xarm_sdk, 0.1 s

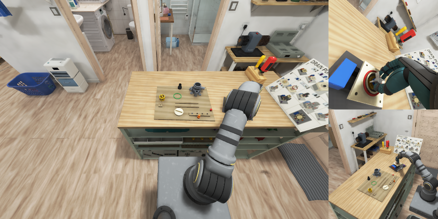R 536 -380 92, -4 -12 -99, 75 -66 5, 21, tips 12 22 105, 21 56 105, 6 55 105. Base. Head 0 53. Camera 14 158 678, 60 0 -80, 0 -100 0
arm.set_servo_cartesian([535.9, -380.1, 91.6, 177.1, 6.7, 48.7])
arm.set_gripper_position(218)
arm.move_thumb(12.4, 22.3, 104.7)
arm.move_index(20.5, 55.7, 105.2)
arm.move_middle(5.9, 55.5, 105.3)
base.move(0.0, 0.0, 0.0)
head.move(-0.1, 52.9)

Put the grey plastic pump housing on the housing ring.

arm.set_servo_cartesian([534.9, -381.1, 106.2, 177.1, 6.7, 48.7])
arm.move_thumb(12.6, 22.5, 104.9)
arm.move_index(20.5, 55.9, 105.2)
arm.move_middle(5.8, 54.9, 105.3)
head.move(0.1, 52.9)
